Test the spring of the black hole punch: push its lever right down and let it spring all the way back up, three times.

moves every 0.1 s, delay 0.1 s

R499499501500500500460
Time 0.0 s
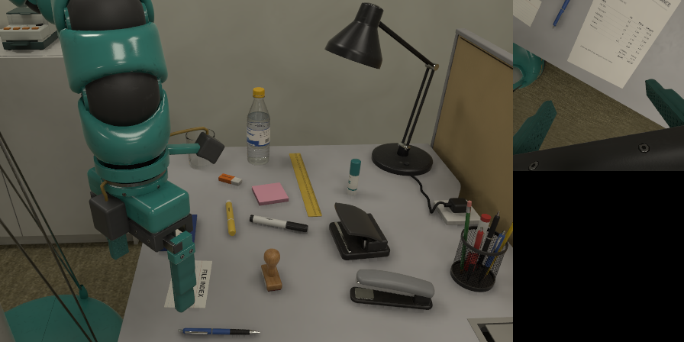C531 R470592345500600500575500433110e449534395

R505500502499501500460
R516502503498503500460e516498505
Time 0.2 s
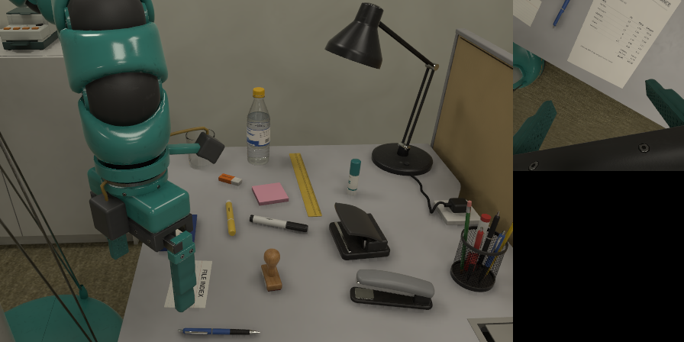C531 R470592345500600500574500433110e449534395

R529504509497506500500
R540506515496508499460
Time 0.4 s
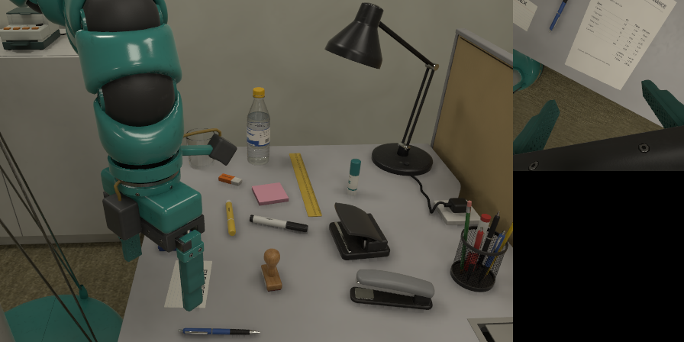C531 R475593345500600499572500431091e452534396

R547507521495509498460
R549507525495511496460
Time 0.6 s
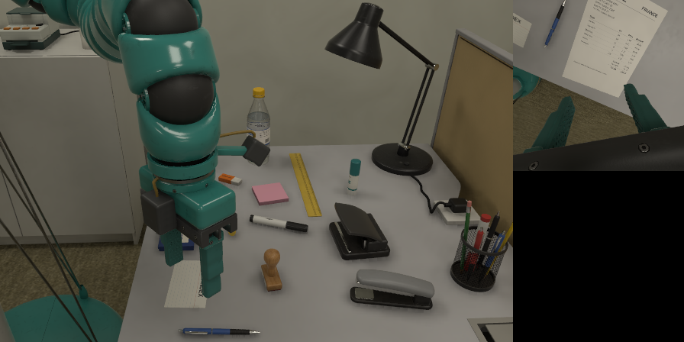C531 R484595349500600496568497427051e458534400

R548508529496511495460
R547509531497511495500
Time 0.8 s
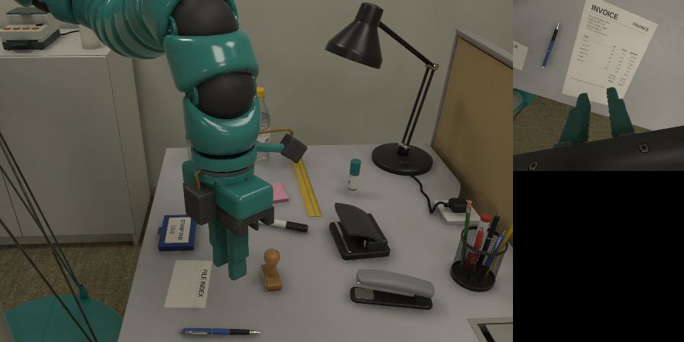C531 R495596354503600493562493422011e463534405

R544510535499512494500
R542509538499512493500
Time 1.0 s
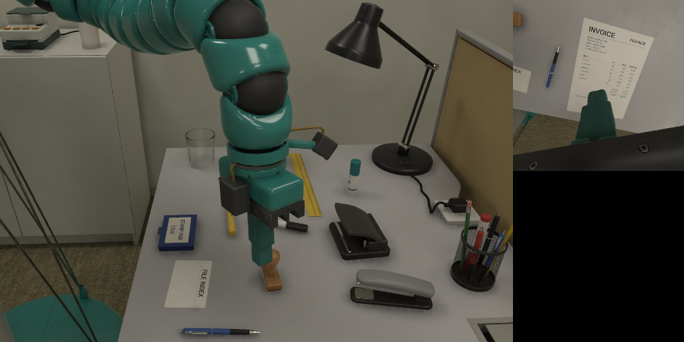C531 R505599361505599491555490417000e469535411

R532508536500510494500
R521506529500507496500
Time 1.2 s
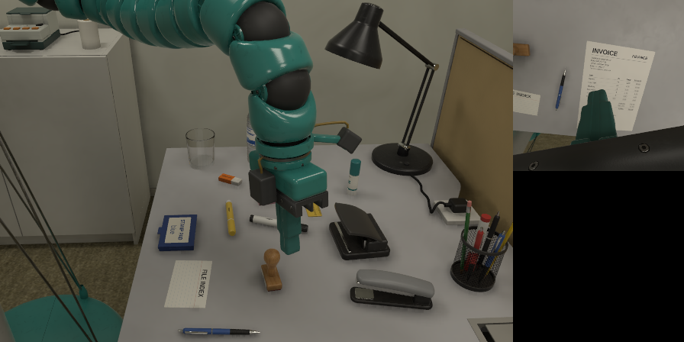C531 R514601369509599490547487413000e473535418

R514505523501505497500
R514504520501505497500
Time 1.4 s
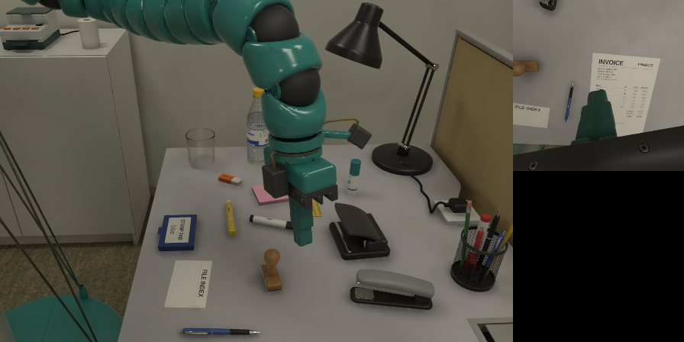C531 R518602375511599490542486410000e475535423

R513503519501505497500e501515507
R510503518500505497500e493528502
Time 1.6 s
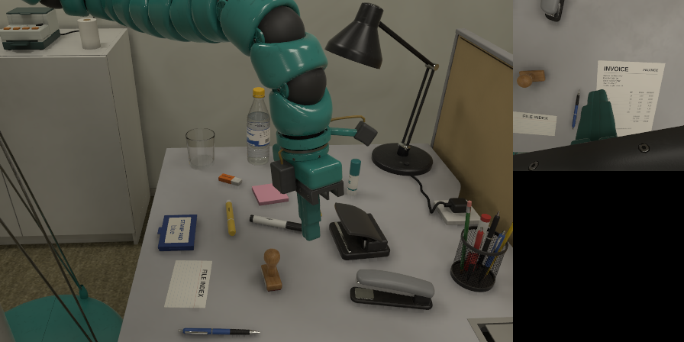C531 R521603379513599490538486409000e476535427

R508504518500504498500e490529499
R507505519501504498500e494521499
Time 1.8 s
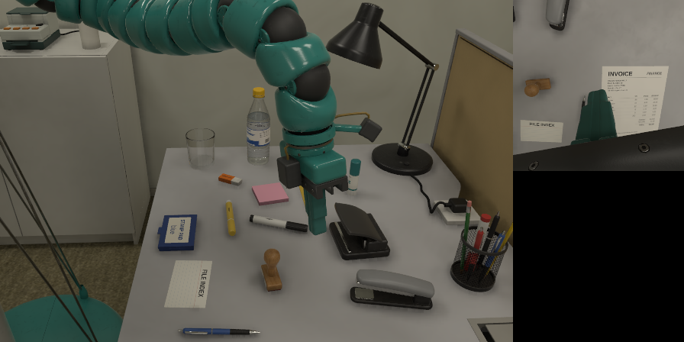C531 R523604383514598490535485407000e474540428

R507506518502503498500e497515499
R507505518502503498500e496512501
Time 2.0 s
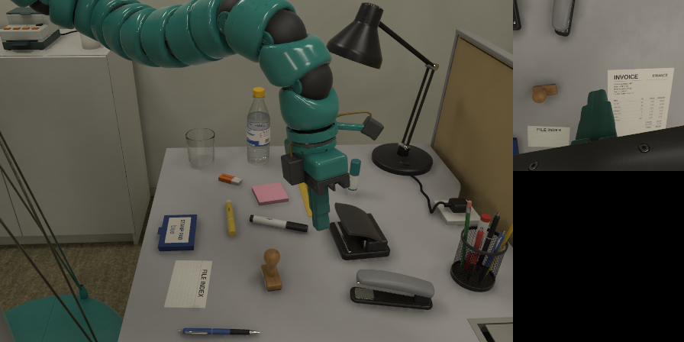C531 R525605387515598490532485406000e472545428

R509506522502505497500e496515501
R515509535502508495500e494521504
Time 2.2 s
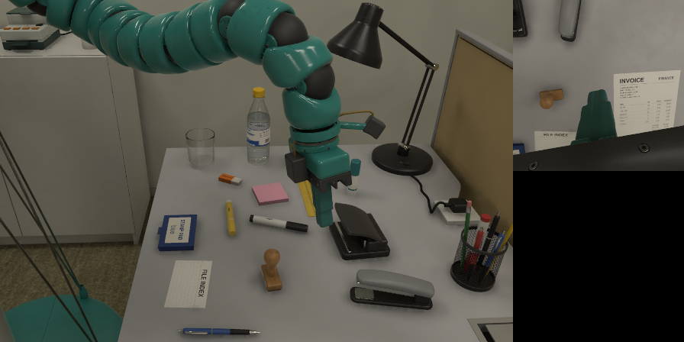C531 R527606391516598491529486405000e472547429

R519513546502510494500e493527505
R519516552503510494500e493529505
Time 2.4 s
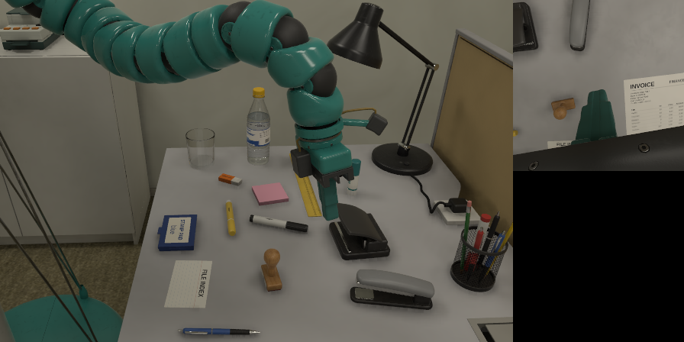C531 R531609399519598490523486404000e470551429

R519518553504510493500e496532504
R518520552505511493500e500530510
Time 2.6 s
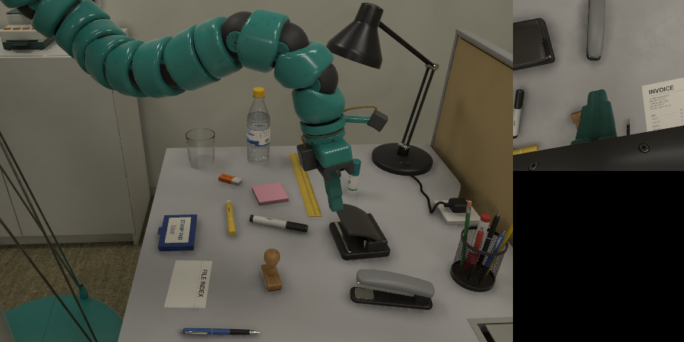C531 R535613410522597490515487402000e468557431

R518520551506511493500e503522519
R517523550506510493500e503520523
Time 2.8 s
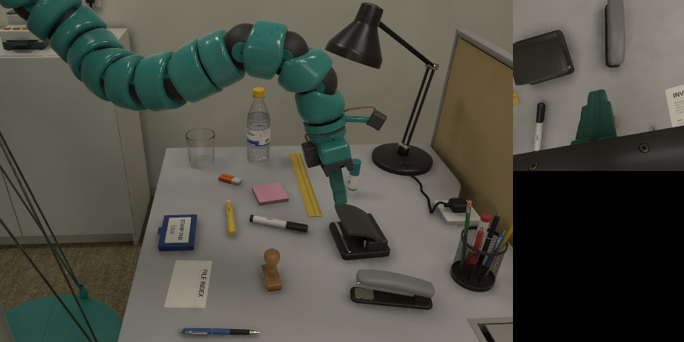C531 R539617421526596492506490401000e468563433

R516524548505510493500e503521525
R515525543505510494500
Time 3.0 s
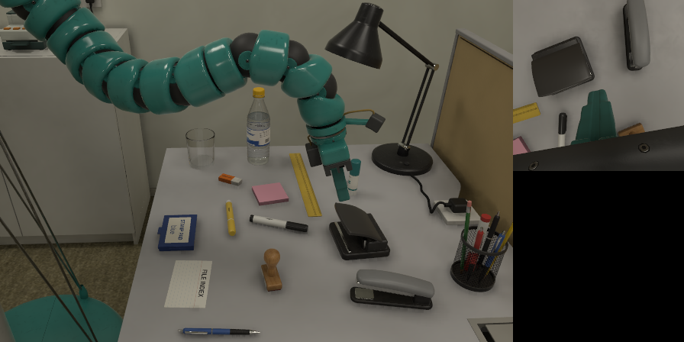C531 R543623431530595493498494400000e468567438

R511523536504508495500
R507517525503506495500
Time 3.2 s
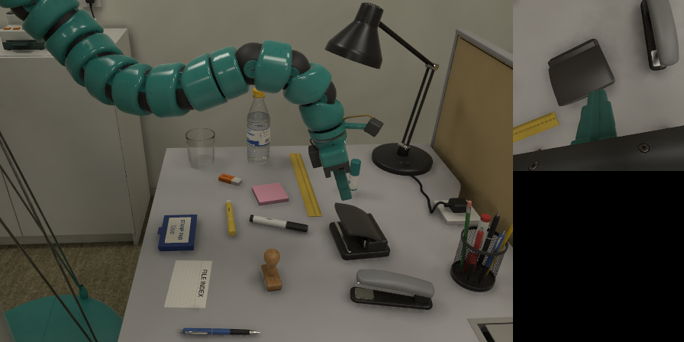C531 R546628440533594494490497400000e469572443

R503511516502504496500
R501504507
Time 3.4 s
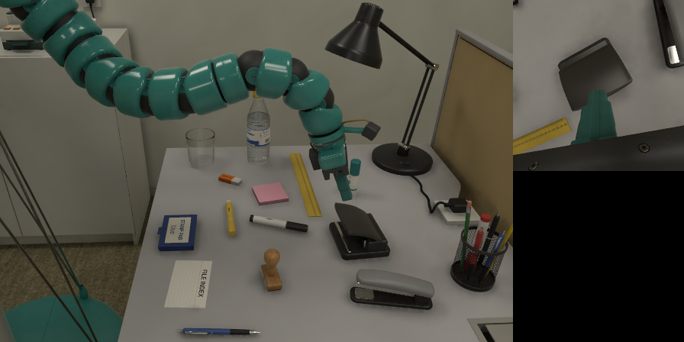C531 R547632444535593495486500401000e469575446

R500500502
hold
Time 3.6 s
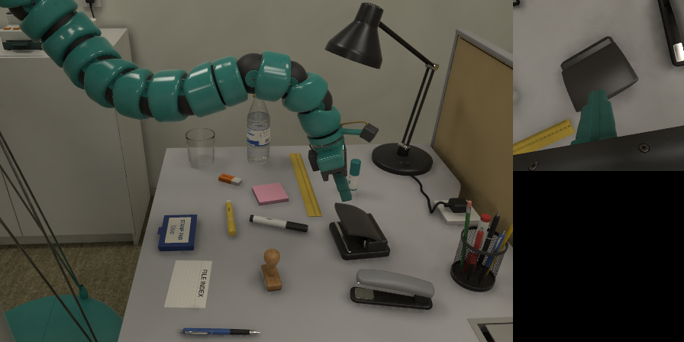C531 R547633446536593495486500401000e468576447

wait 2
R499498500
R499497500
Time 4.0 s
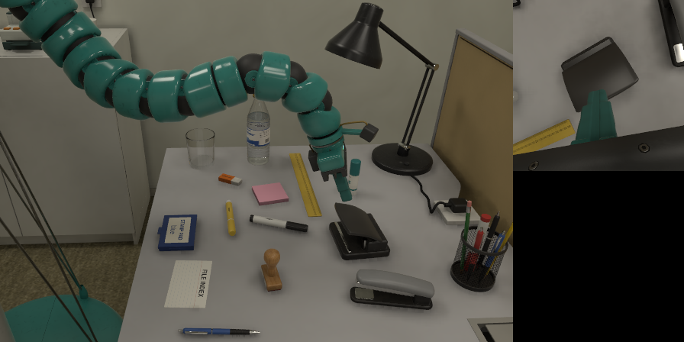C531 R547633446536593495486500401000e468577447

R498496500
R498497500
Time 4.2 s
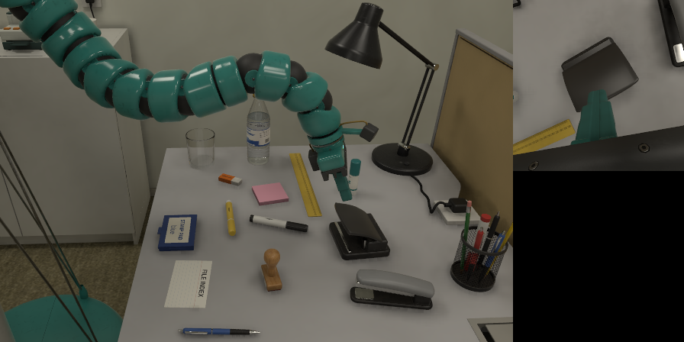C531 R547632446536593495486500401000e468576447

hold
hold
R506511497500501500500
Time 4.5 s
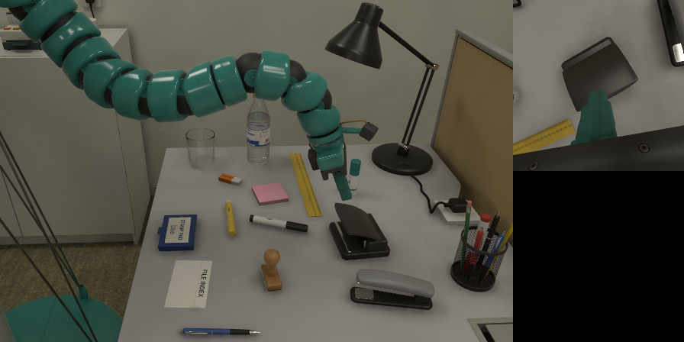C531 R547632446536593495486500401000e468576447

R511522495
R507523497
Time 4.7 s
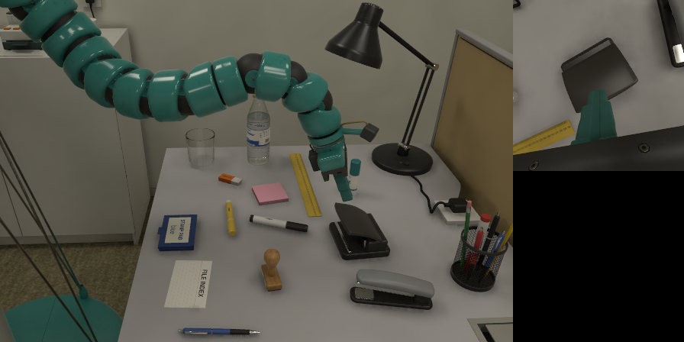C531 R549634445537593495485500401000e469577448

R500518498
R495514499
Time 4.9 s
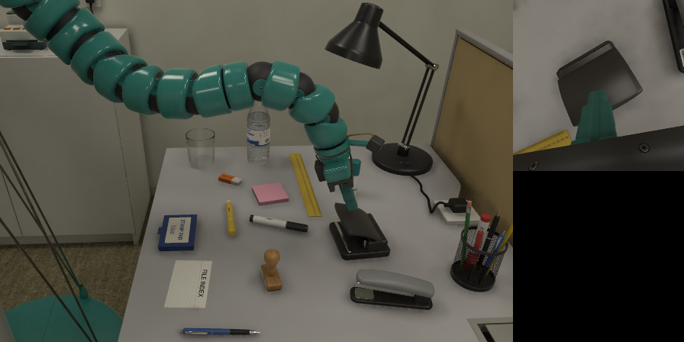C531 R551639444536593495485500401000e472578451

R494512499
R494512499
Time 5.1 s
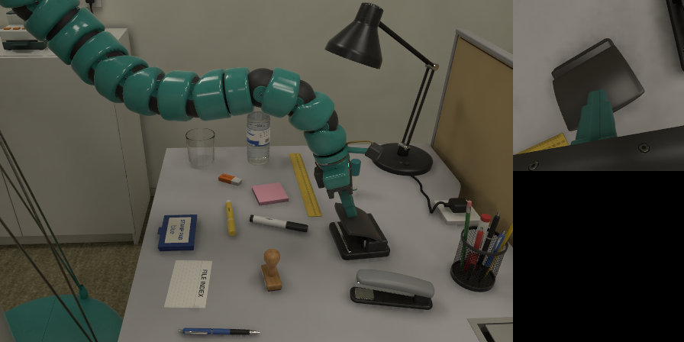C531 R551642444536593495485500401000e471580451

R494512499
R495510500
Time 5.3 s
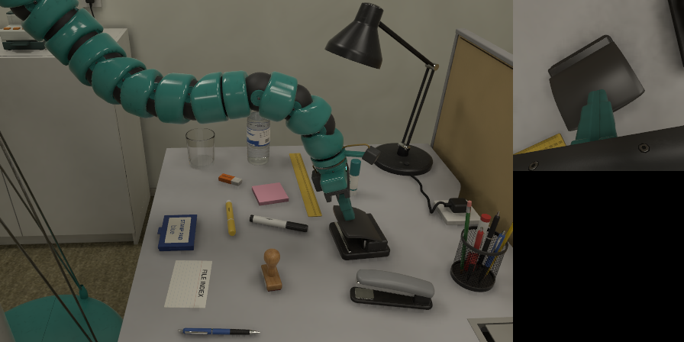C531 R550644444537593494485500401000e470581451

R496509500
R497508500
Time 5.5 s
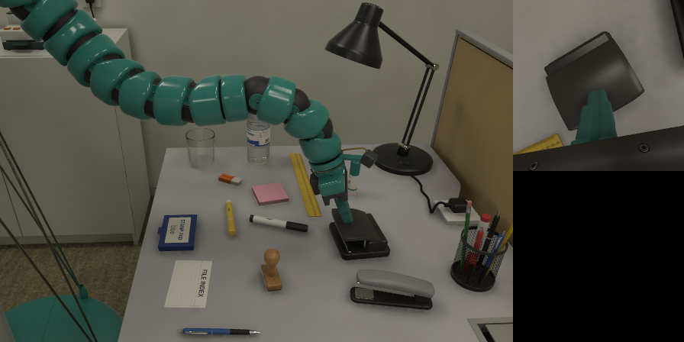C531 R549646444537593494485500401000e470582451

R497508500
R497508500
